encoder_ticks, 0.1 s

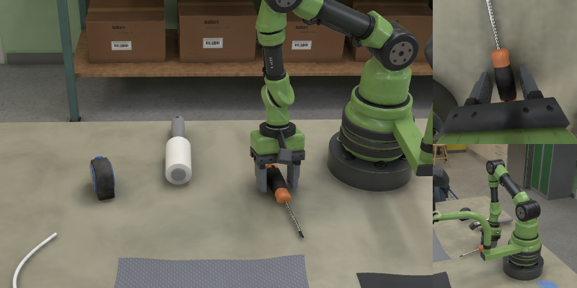R joints -10 57 133 126 18 -45, 207 75 20, -4 20 -98, 99 17 0, 53. Camera 403 1077 756, -6 -84 -54, -100 6 2
1930,2694,3565,3477,2251,1535,53

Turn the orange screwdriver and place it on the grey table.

1930,2701,3562,3486,2254,1523,23
